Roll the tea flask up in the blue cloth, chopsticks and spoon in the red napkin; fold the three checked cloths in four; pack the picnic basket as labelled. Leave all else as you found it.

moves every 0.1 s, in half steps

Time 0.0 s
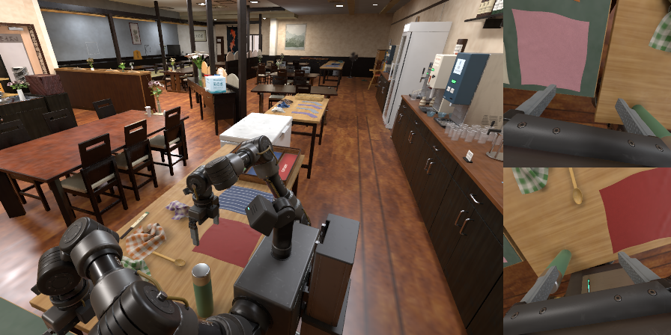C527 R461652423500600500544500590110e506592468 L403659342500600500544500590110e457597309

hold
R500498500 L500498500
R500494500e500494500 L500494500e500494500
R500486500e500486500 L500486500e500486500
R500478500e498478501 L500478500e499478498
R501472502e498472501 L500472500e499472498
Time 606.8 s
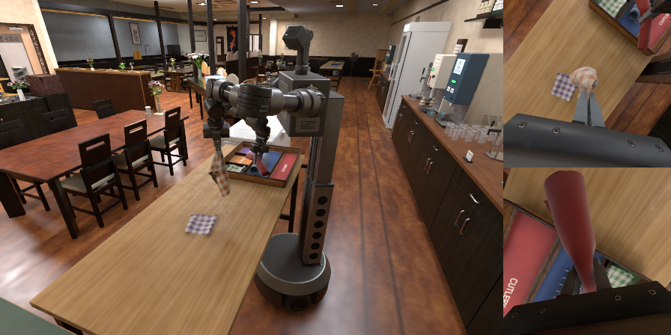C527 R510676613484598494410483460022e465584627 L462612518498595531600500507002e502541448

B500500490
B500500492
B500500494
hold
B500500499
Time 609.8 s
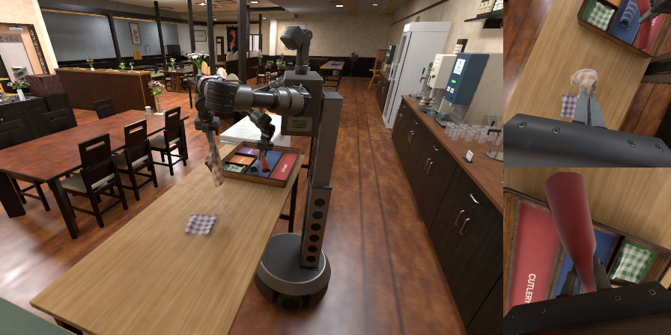C527 R517676627483598497404483480022e476584649 L451612543505595531599500486002e474541467

B500500485
B500500484
B500500484
B500500483
B500500483
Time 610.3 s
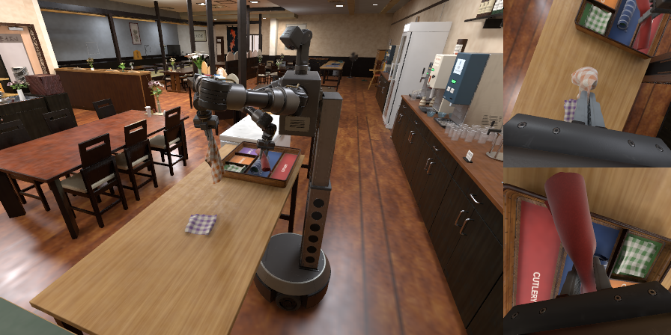C527 R520676630483598498403483485022e480584655 L448612550507595530598500480002e468541473

B500500484
B500500485
B500500486
B500500488
B500500490
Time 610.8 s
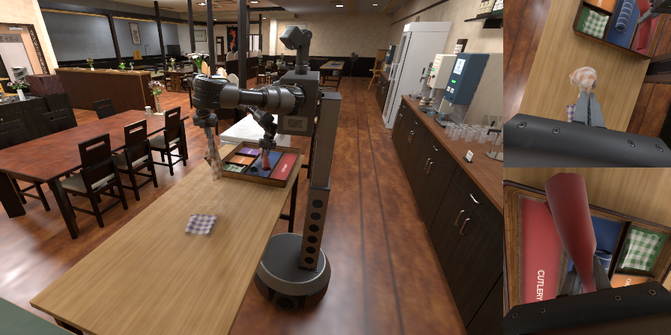C527 R522676633483598499402483491022e484584660 L447612558508595530597500474002e462541479

B500500493
B500500495
hold
B500500498
B500500498
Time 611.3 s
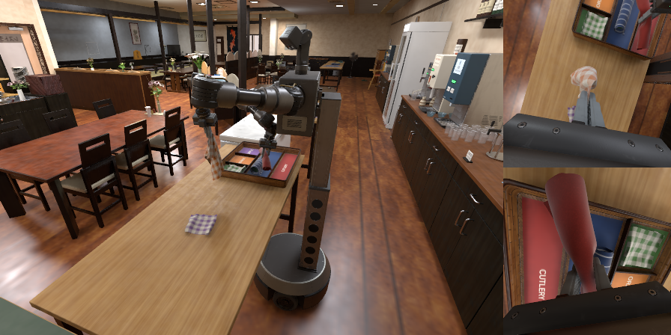C527 R523676634483598500402483492022e485584662 L446612560509595530596500473002e460541481

B500500495
B500500492
B500500489
B500500487
B500500486
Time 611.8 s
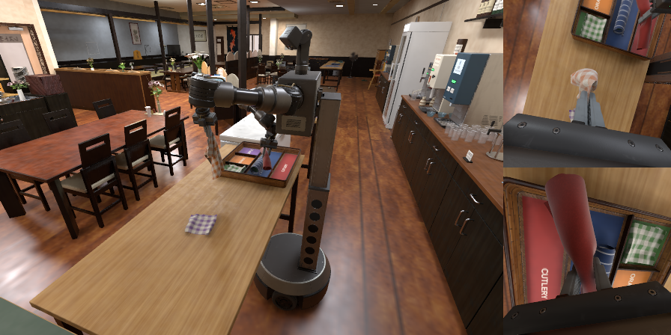C527 R525676636483598500402483496022e488584665 L446612564510595529595500470002e456541485

B500500485
B500500484
B500500483
B500500483
B500500483
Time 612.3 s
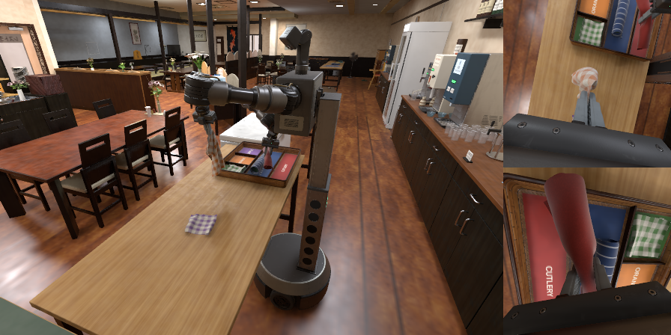C527 R528676639483598501402483502022e493584670 L445612572511595529593500464002e451541492

B500500485
B500500486
B500500487
B500500489
B500500492
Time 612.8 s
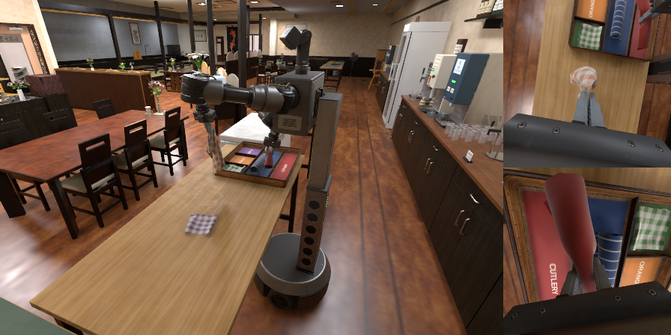C527 R531676641483598502402483506022e497584674 L444612578513595528591500459002e446541499

B500500494
hold
B500500499
B500500498
B500500495
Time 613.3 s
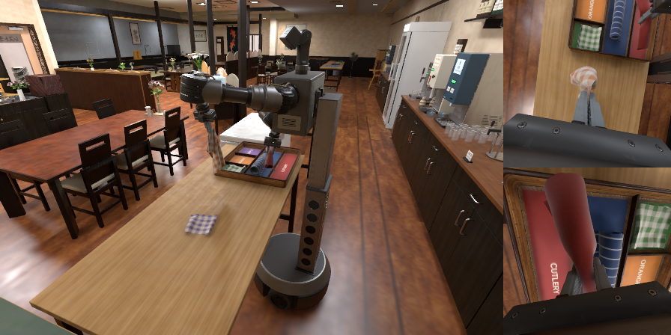C527 R531676641483598502402483508022e498584675 L444612580513595528591500458002e445541501

B500500493
B500500490
B500500488
B500500486
B500500485
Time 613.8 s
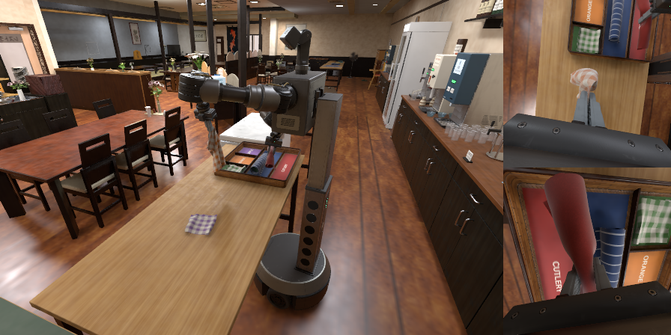C527 R534676643483598503402483512022e502584678 L444612586514595527589500454002e442541506

B500500484
B500500484
B500500484
B500500483
B500500484
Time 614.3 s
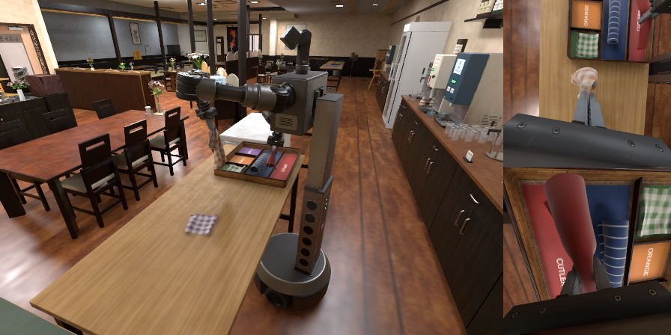C527 R537676645483598504403483517022e508584682 L444612593516595527586500450002e437541514

B500500485
B500500487
B500500488
B500500490
B500500493
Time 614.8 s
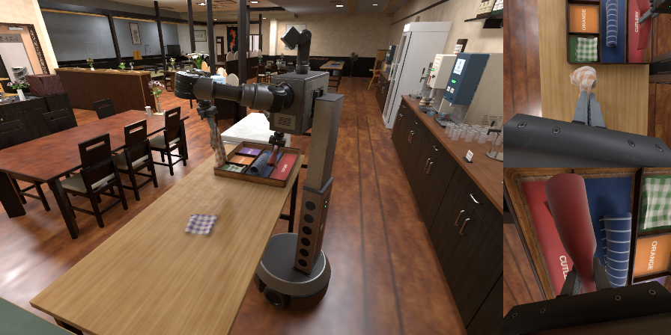C527 R540676647483598505404483522022e513584685 L445612600517595526583500445002e434541521

B500500496
hold
B500500498
B500500496
B500500492
